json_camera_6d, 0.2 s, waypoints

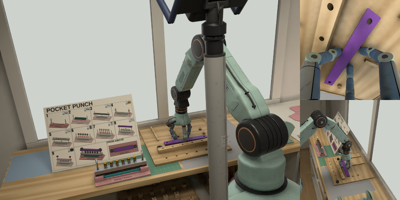R 164 194 1491, 7 92 39, -19 -37 91, 47, tips 0 -31 147, 28 16 147, -27 16 147. Base. Camera 787, -7 -92 -38
{"arm": {"position": [0.164, 0.194, 1.491], "rotation": [-0.980, 0.139, -0.145, -0.187, -0.367, 0.911], "gripper": 0.047, "thumb": [0.000, -0.031, 0.147], "index": [0.028, 0.016, 0.147], "middle": [-0.027, 0.016, 0.147]}, "base": [0.000, 0.000, 0.000]}

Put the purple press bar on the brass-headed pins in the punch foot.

{"arm": {"position": [0.165, 0.196, 1.491], "rotation": [-0.979, 0.143, -0.144, -0.187, -0.364, 0.913], "gripper": 0.022, "thumb": [0.000, -0.023, 0.147], "index": [0.017, 0.010, 0.147], "middle": [-0.017, 0.011, 0.147]}, "base": [0.000, 0.000, 0.000]}
